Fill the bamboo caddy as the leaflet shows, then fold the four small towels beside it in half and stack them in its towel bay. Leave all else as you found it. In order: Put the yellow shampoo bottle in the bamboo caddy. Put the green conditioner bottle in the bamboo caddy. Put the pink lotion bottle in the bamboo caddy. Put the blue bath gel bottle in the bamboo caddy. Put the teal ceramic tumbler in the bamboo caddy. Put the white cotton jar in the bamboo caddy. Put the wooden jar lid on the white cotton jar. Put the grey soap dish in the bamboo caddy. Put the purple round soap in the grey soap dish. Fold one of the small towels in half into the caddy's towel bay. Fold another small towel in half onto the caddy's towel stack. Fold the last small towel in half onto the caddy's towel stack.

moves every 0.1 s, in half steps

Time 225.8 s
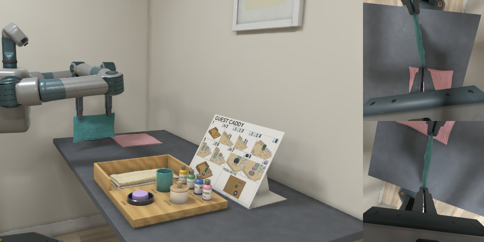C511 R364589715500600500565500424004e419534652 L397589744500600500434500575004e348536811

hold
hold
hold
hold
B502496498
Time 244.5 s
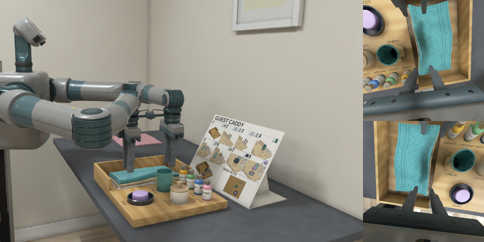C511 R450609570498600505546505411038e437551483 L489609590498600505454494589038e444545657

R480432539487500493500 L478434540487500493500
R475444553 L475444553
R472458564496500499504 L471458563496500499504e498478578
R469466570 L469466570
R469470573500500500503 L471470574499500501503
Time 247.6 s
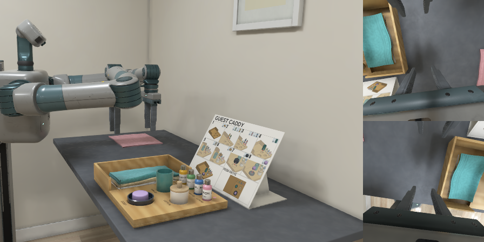C511 R424589639500600500549500413051e448534560 L463589661500600500451500587052e423534735

B483566513
B483568513
B483569514
B484567514
B484564513
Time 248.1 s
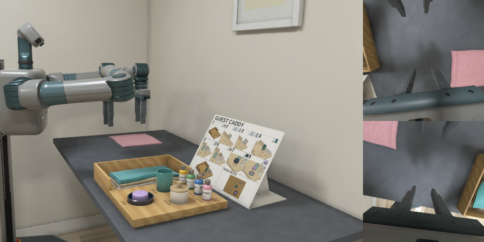C511 R409589679500600500553500415051e437534600 L446588702500600500446500584052e403534773

B485559512
L498498496 B487553510
B489546509
B491538508
B493529506
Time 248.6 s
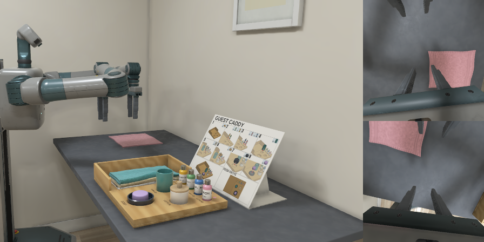C511 R396589708500600500556500417051e427534630 L433589732500600500443500582052e387535802

B496519504
B498509502
hold
hold
hold
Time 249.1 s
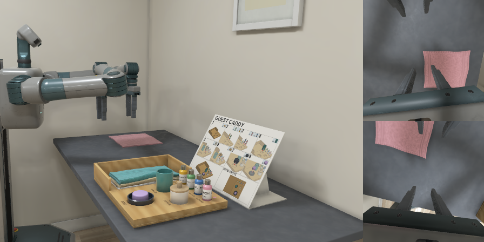C511 R394589712500600500557500418051e425534635 L430589737500600500443500582052e384535807

hold
hold
hold
hold
R500500506 L500500506
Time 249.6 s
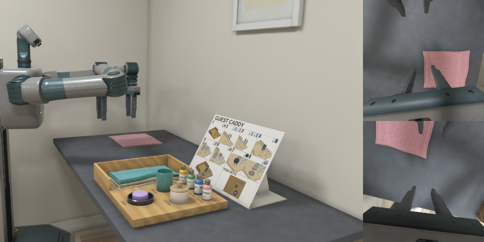C511 R394589713500600500557500418051e425534635 L430589738500600500443500582052e384534807

R502502516500502500500 L503502514500502500500
R507508534500504500500 L509508531500504500500
R513512553500506500500 L517512546500506500500
R519518576500506500500 L524518567500506500500
R524522594500508500500 L531522584500508500500
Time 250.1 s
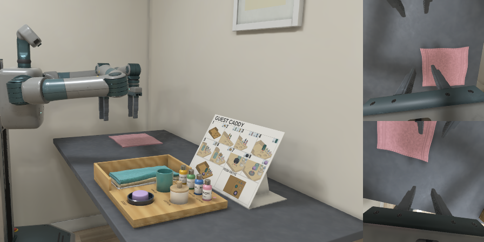C511 R396591720500600500555500416051e426535642 L433591744500600500445500583052e382536810

R525524607500510500500 L534524592500510500500
R526526610501510499500 L535526597500510500500
R528528610501510499500 L534528595500510500500
R528530607501510499500 L535530597501510499500
R530534605501510499500 L535536594500510497500e480516530
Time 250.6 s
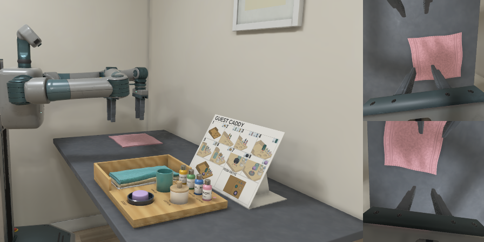C511 R402596742499600499549500413051e424539661 L441596764499600500451500587052e377541818

R530542602 L535542594500508497500
R531552598 L535552591
R532558591 L533556587
R529556577 L529556574
R524550562 L524548562
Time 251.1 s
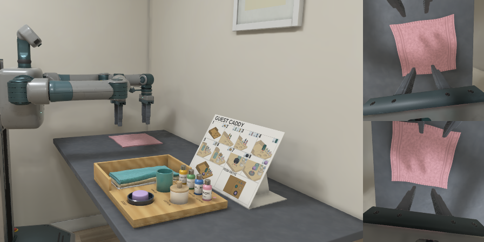C511 R409607762499600499546499411051e419545679 L448607783500600499454501589052e374546824

R517536543 L517536543
R511524527 L509522528
R506510514 L505512513
hold
hold
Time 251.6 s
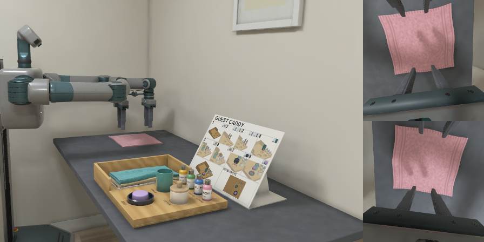C511 R412612769500600499546500411051e417547684 L451613789500600500454500589052e373548824

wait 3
R498498496 L498496496
hold
hold
R498498496
hold
hold
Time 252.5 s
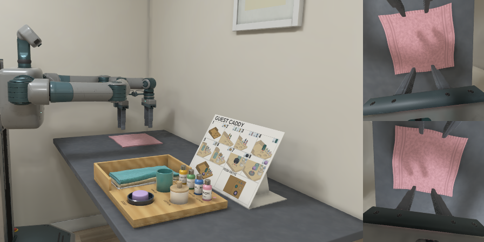C511 R412612769500600500546500411051e417547684 L451612789500600500454500589052e373548824

R497506497 L498506496
R498516496 L498516496
R498538496500502500500 L498538496501500501500
R500556494 L497556497
R500570494 L497568497
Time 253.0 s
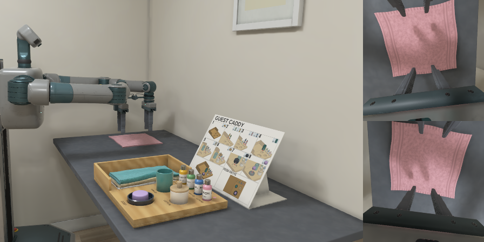C511 R412619768500600500546500411051e417550684 L451619788500600500454500589052e374551824

R500572494 L497572497
R498558496 L497558497
R498540496 L497542497
R498520496
L499508499500500500500
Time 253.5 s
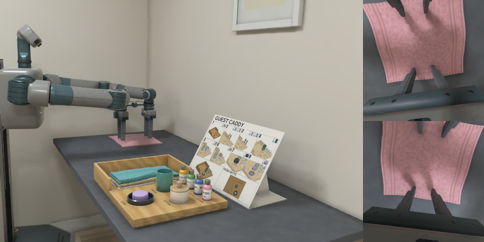C511 R412629768500600500545500411051e417557683 L451629788500600500454500589052e373558823

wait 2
R499498499
hold
R499500499 L497498497e504496496
R499506499 L499502499
R500510500 L499506499
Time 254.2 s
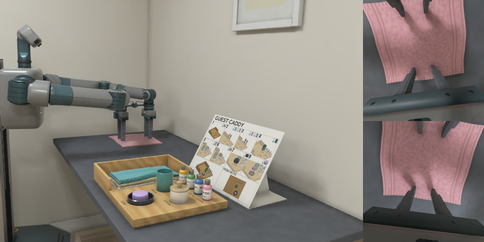C511 R412630768500600500545500411051e417557683 L451630788500600500454500589052e373557823

R500512500 L500510497
R499510499 L498510496
R499508499 L500508497
R497508497 L499508499
R499510499 L499508499
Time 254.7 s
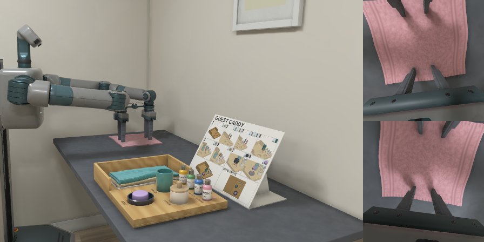C511 R412632768500600500545500411051e416559684 L451632788500600500454500589052e373558823

R499498499 L499498499
hold
hold
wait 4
R497502497 L499500499
L499502499
